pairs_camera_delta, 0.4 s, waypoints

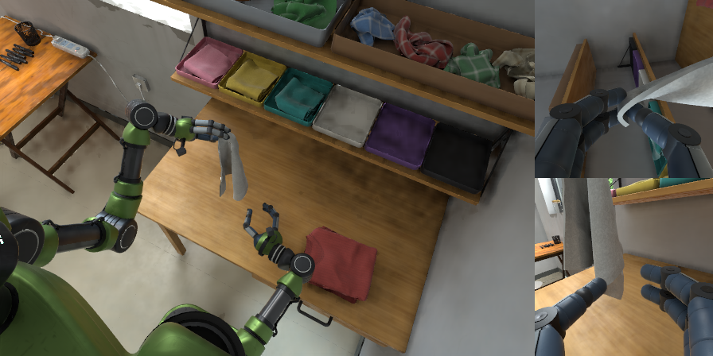R -30 108 1126, -29 -80 53, 96 -25 15, 34, tips 0 -26 146, 12 25 146, -12 25 146. L -126 -128 1006, 99 11 1, -4 31 95, 0, tips 0 7 146, 12 -6 147, -12 -4 147. Base. Camera 2017, 1 -50 -86

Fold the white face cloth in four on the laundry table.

R: position x=-24 y=+2 z=+0 rotation rx=+1.8 ry=+0.8 rz=+2.8 grip=+1 thumb thumb_x=+0 thumb_y=+0 thumb_z=-1 index index_x=+0 index_y=+1 index_z=+0 middle middle_x=+0 middle_y=+1 middle_z=+0 | L: position x=+5 y=-9 z=+3 rotation rx=+0.2 ry=-1.9 rz=-3.3 thumb thumb_x=+0 thumb_y=-17 thumb_z=-9 index index_x=+0 index_y=+13 index_z=-6 middle middle_x=+0 middle_y=+12 middle_z=-6 | base forward=+0 left=+0 turn_left=+0.0
